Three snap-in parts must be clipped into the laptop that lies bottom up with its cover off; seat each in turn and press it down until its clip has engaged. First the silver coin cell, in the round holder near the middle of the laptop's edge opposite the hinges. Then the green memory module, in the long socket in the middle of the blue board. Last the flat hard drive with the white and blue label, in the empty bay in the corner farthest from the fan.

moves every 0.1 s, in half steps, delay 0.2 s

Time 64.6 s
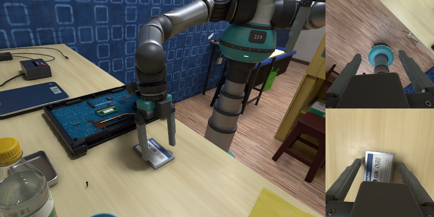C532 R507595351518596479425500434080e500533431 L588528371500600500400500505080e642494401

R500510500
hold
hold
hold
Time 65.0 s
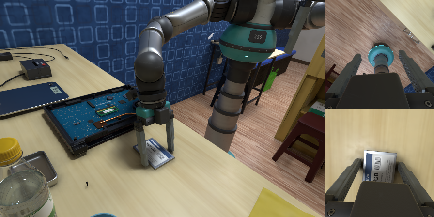C532 R507600351518596479425500434080e501534430 L588528371500600500400500505080e642494401

R500500500500500500460
R500500500500500500460
R500500500500500500460
R500500500500500500460
R500500500500500500490
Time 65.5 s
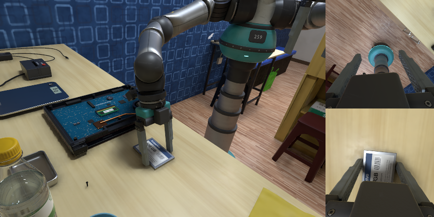C532 R507600351518596479425500434070e501534430 L588528371500600500400500505080e642494401

R500500500500500500490
R500500500500500500490
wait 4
R500474500
R498446501
R492426506
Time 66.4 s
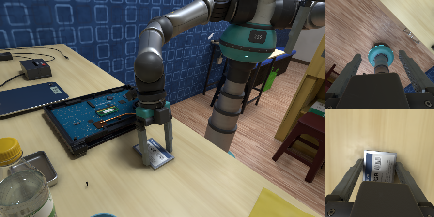C532 R507600351518596479425500434069e501534430 L588528371500600500400500505080e642494401

R487424511
R490450507
hold
R500500500
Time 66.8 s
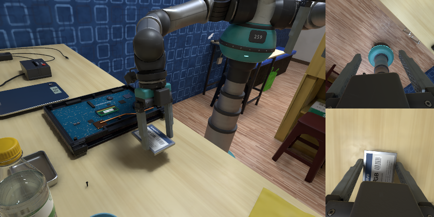C532 R505585352518596479425499434069e497528432 L588528371500600500400500505080e642494401

hold
R493500504500502500500
R465500520500512500500
R435500535500524500500
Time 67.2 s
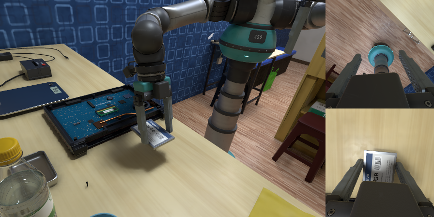C532 R505584352518596479425500434069e497527432 L588528371500600500400500505080e642494401

R417500544500544500500
R409500546500562500500
R408498548500568500500
R408498548500568500500
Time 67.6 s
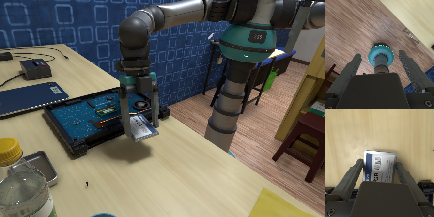C532 R492584359513596476413500451069e492527440 L588528371500600500400500505080e642494401

R410498548500568500500
R410498548500570500500
R408498548500570500500
R406500549500568500500
